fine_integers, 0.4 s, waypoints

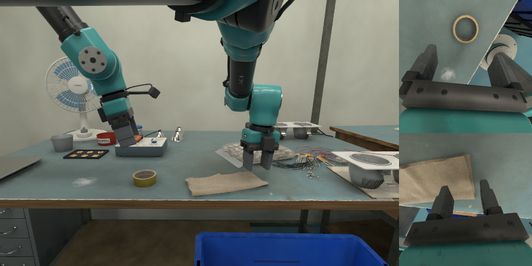R 796 -124 47, -5 4 -100, 74 -67 -7, 48. L 579 161 137, 19 -18 -97, -71 -70 0, 90. Camera 223 -285 277, 82 52 -23, 53 -85 1
79566,-12413,4673,-28150,-12530,419,4819,57915,16140,13702,27880,-11603,3714,9027

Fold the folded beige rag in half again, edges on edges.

79324,-12424,1239,-28356,-12617,292,4819,57917,16133,13700,27877,-11604,3714,9027
